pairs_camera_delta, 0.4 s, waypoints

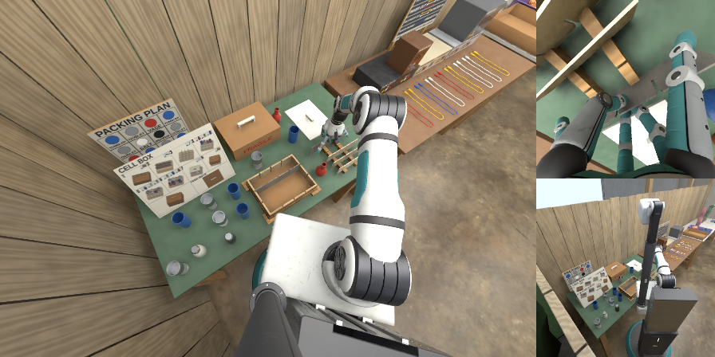R 325 -210 1096, 0 43 90, -54 -76 36, 0, tips 0 -5 145, 98 -32 141, 6 8 148, -6 8 148, -103 -33 138. Base. Camera 965, 0 -43 -90

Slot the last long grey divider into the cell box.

position x=+0 y=-5 z=-10 grip=+9 thumb thumb_x=+0 thumb_y=+18 thumb_z=-12 index index_x=+1 index_y=+0 index_z=-1 middle middle_x=-13 middle_y=-18 middle_z=-15 ring ring_x=+13 ring_y=-18 ring_z=-15 little little_x=+3 little_y=+1 little_z=+3
